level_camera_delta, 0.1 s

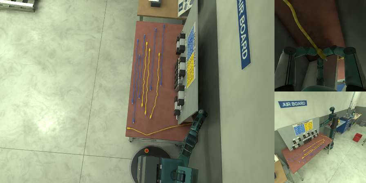R 572 2055 456, -1 100 5, 52 5 -85, 18, tips 0 -18 136, 15 9 136, -14 8 136. Base. Camera 2122, 3 95 30, 100 -3 0

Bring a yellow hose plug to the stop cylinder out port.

R500476500500500500485t500501499i495496496m503499499 B500500500
